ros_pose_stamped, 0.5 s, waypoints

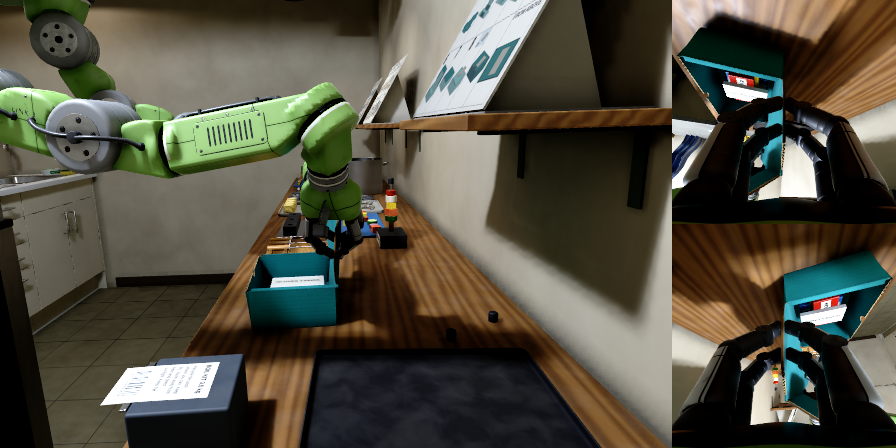R 648 -130 166, 8 58 -81, -98 21 6, 0, tips 18 -7 146, 18 6 146, -18 7 146, -18 -6 146. L 642 175 167, 10 -58 -81, 97 24 -6, 0, tips 18 6 146, 18 -7 145, -18 -7 146, -18 5 146. Base. Camera 620 -866 361, 4 98 -21, 100 -5 -3
right_pose: {position: {x: 0.6482, y: -0.1295, z: 0.1660}, orientation: {x: -0.591, y: 0.746, z: 0.214, w: 0.220}}
right_gripper: {position: 0.0000}
right_thumb: {thumb_x: 0.0181, thumb_y: -0.0065, thumb_z: 0.1460}
right_index: {index_x: 0.0184, index_y: 0.0061, index_z: 0.1462}
right_middle: {middle_x: -0.0184, middle_y: 0.0066, middle_z: 0.1462}
right_ring: {ring_x: -0.0184, ring_y: -0.0061, ring_z: 0.1457}
left_pose: {position: {x: 0.6423, y: 0.1748, z: 0.1672}, orientation: {x: 0.578, y: 0.756, z: -0.212, w: 0.225}}
left_gripper: {position: 0.0000}
left_thumb: {thumb_x: 0.0180, thumb_y: 0.0056, thumb_z: 0.1457}
left_index: {index_x: 0.0184, index_y: -0.0070, index_z: 0.1454}
left_middle: {middle_x: -0.0184, middle_y: -0.0074, middle_z: 0.1459}
left_ring: {ring_x: -0.0184, ring_y: 0.0052, ring_z: 0.1457}
base: {forward: 0.0000, left: 0.0000, turn_left: 0.000}

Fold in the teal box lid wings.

right_pose: {position: {x: 0.6089, y: -0.1136, z: 0.1604}, orientation: {x: -0.314, y: 0.888, z: 0.094, w: 0.323}}
right_thumb: {thumb_x: 0.0182, thumb_y: 0.0147, thumb_z: 0.1336}
right_index: {index_x: 0.0184, index_y: -0.0231, index_z: 0.1270}
right_middle: {middle_x: -0.0184, middle_y: -0.0229, middle_z: 0.1269}
right_ring: {ring_x: -0.0184, ring_y: 0.0215, ring_z: 0.1286}
left_pose: {position: {x: 0.6047, y: 0.1553, z: 0.1596}, orientation: {x: 0.297, y: 0.893, z: -0.090, w: 0.327}}
left_thumb: {thumb_x: 0.0181, thumb_y: -0.0138, thumb_z: 0.1345}
left_index: {index_x: 0.0184, index_y: 0.0204, index_z: 0.1282}
left_middle: {middle_x: -0.0184, middle_y: 0.0220, middle_z: 0.1278}
left_ring: {ring_x: -0.0184, ring_y: -0.0231, ring_z: 0.1276}
base: {forward: -0.0001, left: 0.0001, turn_left: 0.000}
